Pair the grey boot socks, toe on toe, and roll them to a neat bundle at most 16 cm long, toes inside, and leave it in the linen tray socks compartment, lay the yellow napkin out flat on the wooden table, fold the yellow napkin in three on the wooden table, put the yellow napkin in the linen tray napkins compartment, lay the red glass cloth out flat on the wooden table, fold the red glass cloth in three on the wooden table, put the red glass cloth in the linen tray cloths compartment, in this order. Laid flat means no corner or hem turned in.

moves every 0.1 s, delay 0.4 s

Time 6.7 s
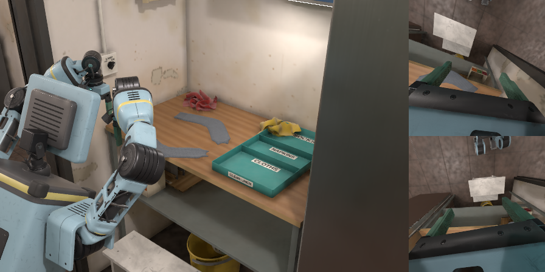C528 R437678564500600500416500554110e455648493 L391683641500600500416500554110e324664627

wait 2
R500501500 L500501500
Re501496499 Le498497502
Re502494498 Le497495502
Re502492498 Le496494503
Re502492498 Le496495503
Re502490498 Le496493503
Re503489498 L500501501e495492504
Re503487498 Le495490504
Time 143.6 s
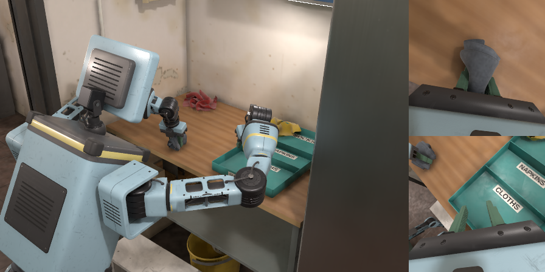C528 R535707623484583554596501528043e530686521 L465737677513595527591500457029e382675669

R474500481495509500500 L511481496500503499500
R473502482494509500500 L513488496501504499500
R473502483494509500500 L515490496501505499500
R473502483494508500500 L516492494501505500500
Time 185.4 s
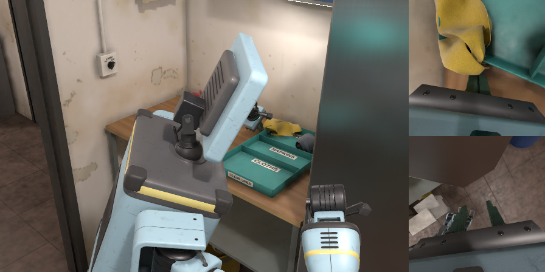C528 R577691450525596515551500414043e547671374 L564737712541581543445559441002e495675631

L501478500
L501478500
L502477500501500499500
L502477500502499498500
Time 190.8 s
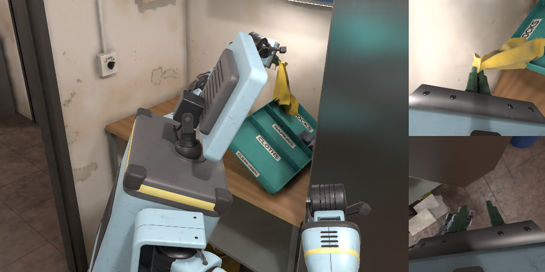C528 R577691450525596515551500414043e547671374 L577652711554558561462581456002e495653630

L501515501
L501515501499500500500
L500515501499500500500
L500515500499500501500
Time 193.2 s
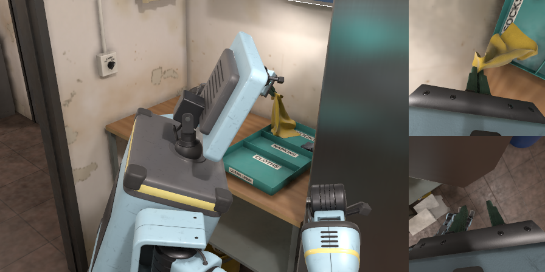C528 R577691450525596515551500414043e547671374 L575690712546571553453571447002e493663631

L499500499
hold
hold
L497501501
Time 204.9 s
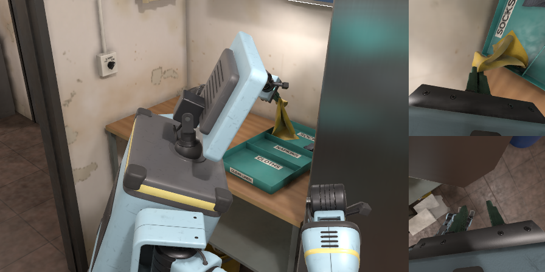C528 R577691450525596515551500414043e547671373 L579694706547571553453570446002e492664632

hold
hold
hold
hold
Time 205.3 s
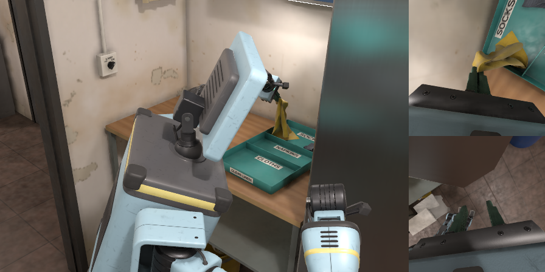C528 R577691450525596515551500414043e547671373 L579694706547571553453570446002e492664632

hold
hold
hold
hold
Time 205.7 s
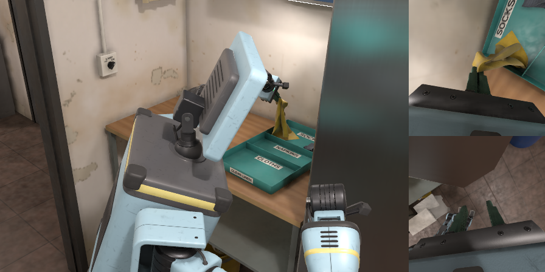C528 R577691450525596515551500414043e547671373 L579694706547571553453570446002e492664632

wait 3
R499501503500500500505 L499502498
R499502506500500500506e504497504 L497505497
R499503511 L495509496
R498503514500500500506e507494508 L493511495
R498503515500502500500 L491512495501500499500
R498504514500504500506 L488513495502500498500
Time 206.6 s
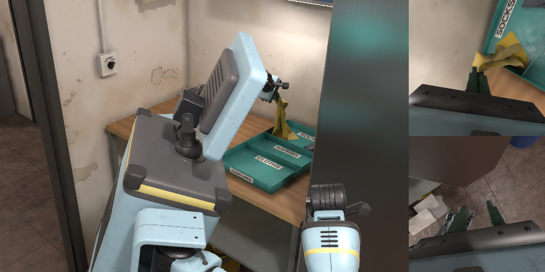C528 R577691450525596515551500414048e547671374 L579695706547571553453570446002e491664632

R498504513500504500500 L485513496503500498500
R498503512500504499506 L484511498503499498500
R499503511500505499500e506496509 L483509499503499498500
R499503511500505500507 L483509498502500497500
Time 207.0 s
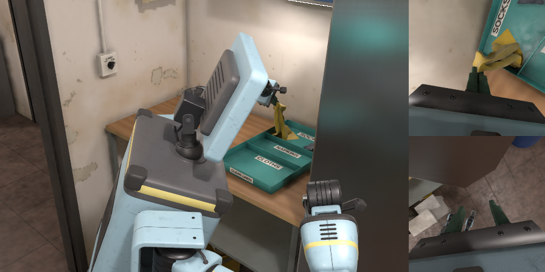C528 R576693456525596515550500413055e550669377 L576699704547570553454571447002e486665633

R499503511500503500500e505495509 L483508497502500497500
R498503512500502500506 L483508496503499498500e478501499
R498503513 L483508494502499498500
R498504513500500500506 L483509494502499499500
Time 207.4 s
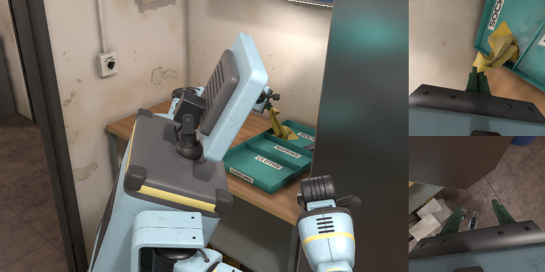C528 R575694461527596513545500411067e553669382 L571704703548567557457575450002e475666634

R499502513e503500505 L484506495502499498500e480502498
R499504513500500500507 L483508494502499498500
R499503513 L484507493502500498500
R498504513500500500504 L483509493502500499500
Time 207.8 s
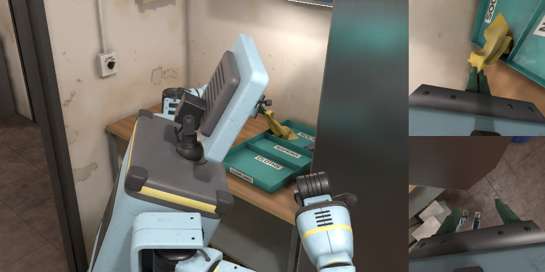C528 R575696466527596512541500409080e556668387 L563707701550562560460578452002e466666634

R498503512 L485506493502499499500
R498503511500500500503 L486505493502499499500
R499502508 L489503495
R499501506 L492502497500500499500
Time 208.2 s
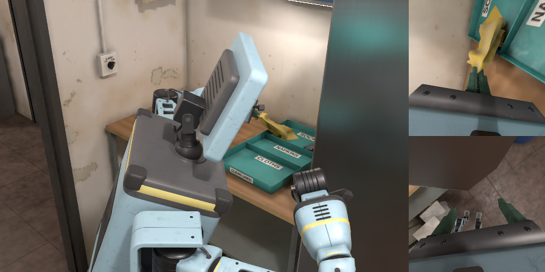C528 R574697472527596512541499409093e558668392 L556710698551559562463581454002e457667632

L496501498500500499500
R500500501
hold
hold
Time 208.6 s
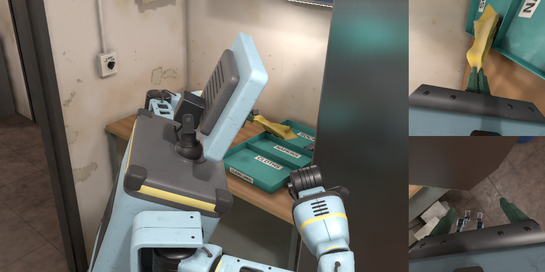C528 R573699477527596511541499409100e560668397 L549713695552556565465583456002e451667631

L500500500
hold
L502500499
L504500499 B500500502
L507500498500501500500 B499499505
L510500497 B499499507
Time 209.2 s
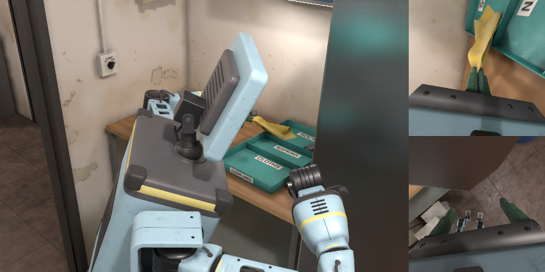C528 R573699478527596512541499409100e560668398 L548714695552556565465583456002e450667631

L514499495501502500500 B499499509
L518499494501503500500 B498499511
L521500494500503500500 B498498513
L523499493500503500500 B498498514
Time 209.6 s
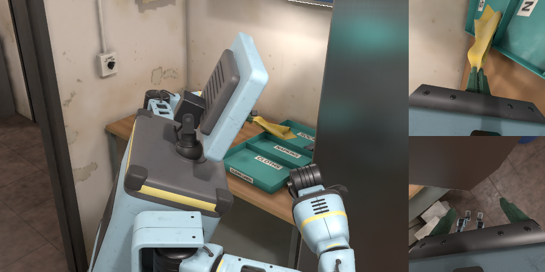C528 R573699479527596512542499409100e561668398 L548714695552556565465583456002e450667631

L525499492500503500500 B497498516
L528500491500503500500 B497498518
L530500491500504499500 B497497519
L532500490500504499500 B497497520
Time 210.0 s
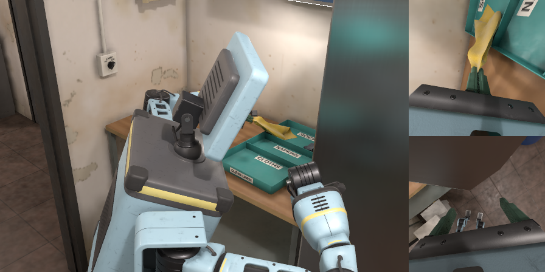C528 R573699481527596513544499410100e563668401 L548714695552556565465583457002e450667631

L534499489500504500500 B497497522
L535499489500505500500 B497497523
L536500489500505500500 B496497523
L537500488500505500500 B496497523
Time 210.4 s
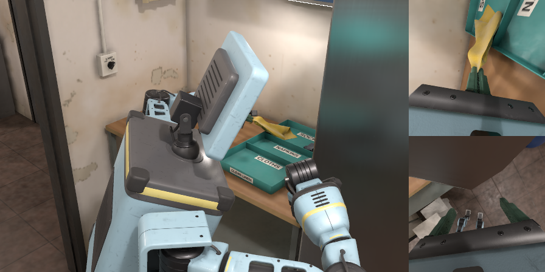C528 R572699486526596514549499413100e566668405 L548714695552556565465583457002e450667631

L537500488500505500500 B496497524
L537499489500505500500 B497497524
L537499489500505500500 B497497523
L536500489500504500500 B497497523
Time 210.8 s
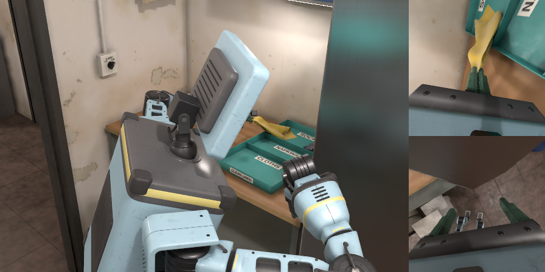C528 R570699493525596516556499417100e570668411 L548714695552556565465583456002e450667630

L535500489501504500500e527498500 B496497522
L533499489501504500500 B496497522
L531498490500504499500 B497497521
L530499491500504499500 B497497519
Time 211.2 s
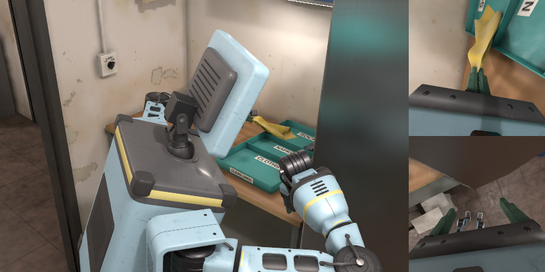C528 R568699498524596518561499421100e574668417 L548714695552556565465583456002e450668629

L529501491500504500500 B497498518
L526500492500503500500 B498498516
L522500494500503500500 B498498515
L520500494500503500500 B498498513
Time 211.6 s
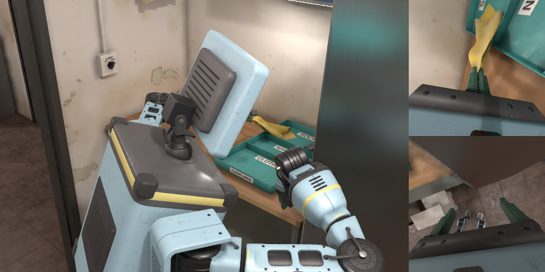C528 R565698504523595519566499425100e577669423 L548713695552555565466583456002e451668627

L517499494500502500500 B498499511
L513499496500502500500 B499499509
L510500497 B499499507
L507500498 B499499505
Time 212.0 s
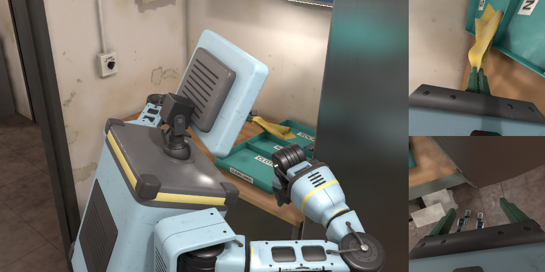C528 R564699508522596520570499429100e579669428 L548714695552556565465583456002e452669624

L504499498
L504499498500501500500 B500500501
L506500497 B500500502
L509500495500501500500 B500500505
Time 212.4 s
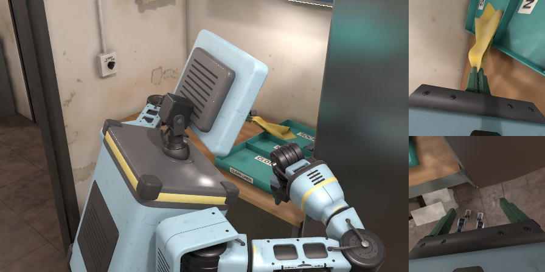C528 R562699510521596521572499430100e580669431 L547714695552556565465583456002e452669623

L512500493500502500500 B501500508
L516500492500503500500 B501501511
L519500491500503500500 B501501514
L522500489500503500500 B502500516
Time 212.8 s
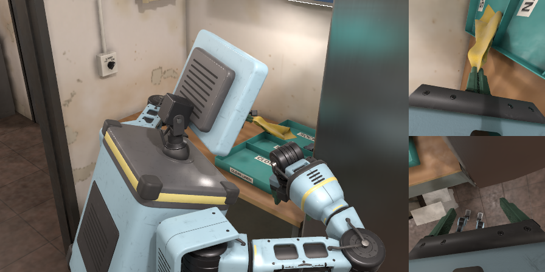C528 R562699510521596521572499431100e581669431 L548714695552556565465583456002e453669622

L524500488500503500500 B502500518
L528500485500504500500 B502500519
L529500484500504500500e521498495 B502501520
L530500485500504499500 B502501521
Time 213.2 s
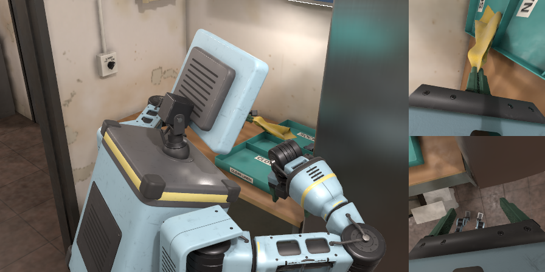C528 R561699515520596522575499434100e582669435 L548714695552556565465583456002e454669622

L532500485501505499500 B502501523
L532501483500505500500 B502500523
L532499483500505500500 B502500523
L532499483500504500500 B502501522
